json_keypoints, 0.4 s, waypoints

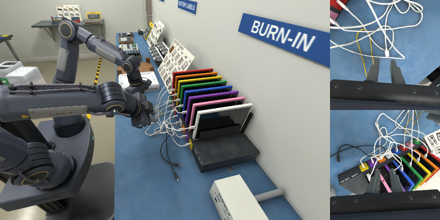R 501 -146 205, 56 38 -74, 1 89 45, 20. L 476 93 96, 13 -8 -99, -80 -60 -5, 23. Base. Camera 432 -585 607, 20 74 -64, 97 -24 1
{"right": {"points": [434.6, -191.3, 293.9, 501.2, -164.1, 195.9, 501.4, -128.6, 214.0]}, "left": {"points": [460.6, 102.6, 215.0, 458.5, 80.5, 95.1, 492.8, 106.2, 97.5]}, "base": [0.0, 0.0, 0.000]}

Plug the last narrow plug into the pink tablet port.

{"right": {"points": [413.0, -182.9, 286.7, 481.9, -150.9, 191.7, 481.7, -116.3, 211.6]}, "left": {"points": [462.0, 102.2, 184.8, 458.8, 74.3, 66.1, 489.2, 105.8, 66.0]}}
